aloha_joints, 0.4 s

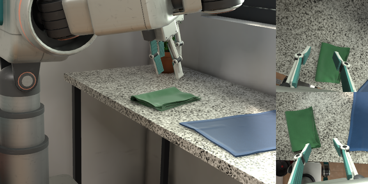R joints 109 49 -97 140 -130 97 -130, 438 -188 138, 37 8 -93, 21 -98 0, 70. L joints 95 10 -82 82 125 -121 127, 583 18 141, 14 3 -99, 23 -97 0, 70. Torso joints 274. Camera -355 -1319 443, 50 82 -26, 86 -51 3
[1.653, 0.167, -1.431, 1.439, 2.180, -2.117, 2.211, 0.49, 1.903, 0.858, -1.690, 2.443, -2.267, 1.701, -2.260, 0.48, 0.274]

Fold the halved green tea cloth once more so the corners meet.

done
